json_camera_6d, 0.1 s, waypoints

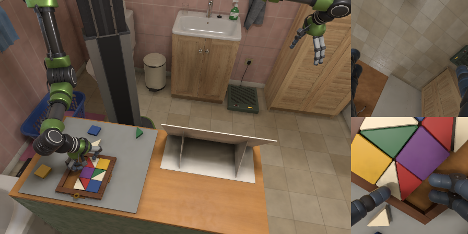R -378 198 946, -2 64 77, -82 43 -39, 46, tips 0 -32 129, 12 31 131, -12 31 131. L 553 -274 939, 10 69 71, -36 -64 68, 126, tips 0 75 145, 12 -74 147, -12 -74 147. Base. Camera 897, 3 -66 -75
{"right": {"position": [-0.378, 0.198, 0.946], "rotation": [0.578, 0.636, -0.512, -0.816, 0.432, -0.385], "gripper": 0.046, "thumb": [0.000, -0.032, 0.129], "index": [0.012, 0.031, 0.131], "middle": [-0.012, 0.031, 0.131]}, "left": {"position": [0.553, -0.274, 0.939], "rotation": [-0.928, 0.324, -0.184, -0.359, -0.642, 0.677], "gripper": 0.126, "thumb": [0.000, 0.075, 0.145], "index": [0.012, -0.074, 0.147], "middle": [-0.012, -0.074, 0.147]}, "base": [0.000, 0.000, 0.000]}

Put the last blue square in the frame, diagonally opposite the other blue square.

{"right": {"position": [-0.382, 0.170, 0.948], "rotation": [0.498, 0.657, -0.566, -0.867, 0.369, -0.335], "gripper": 0.046, "thumb": [0.000, -0.032, 0.129], "index": [0.012, 0.032, 0.131], "middle": [-0.012, 0.031, 0.131]}, "left": {"position": [0.554, -0.274, 0.938], "rotation": [-0.928, 0.323, -0.185, -0.359, -0.643, 0.677], "gripper": 0.126, "thumb": [0.000, 0.075, 0.145], "index": [0.012, -0.074, 0.147], "middle": [-0.012, -0.074, 0.147]}, "base": [0.000, 0.000, 0.000]}
